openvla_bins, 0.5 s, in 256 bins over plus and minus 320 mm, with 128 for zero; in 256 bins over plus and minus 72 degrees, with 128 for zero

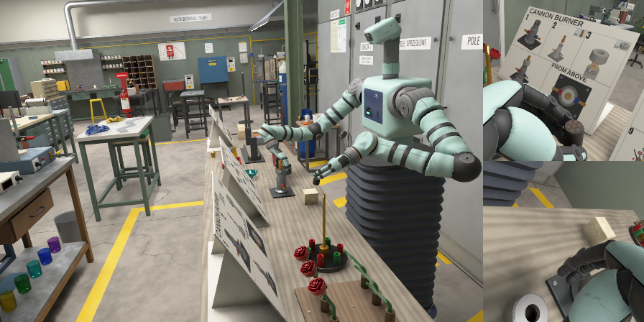R 197 45 1662, 8 95 30, 48 23 -84, 63, tips 13 1 104, 20 76 105, 6 77 105. L 269 47 1205, -67 49 56, 47 -30 83, 12, tips 12 -25 105, 19 -50 105, 4 -50 105. Base. Camera 629, -8 -95 -30

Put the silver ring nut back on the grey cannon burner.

129 146 133 128 128 128 145 128 131 128 128 125 128 128 125 128 128 128 128 128 128 128 0 128 128 128 128 128 128 128 128 128 128 128 128
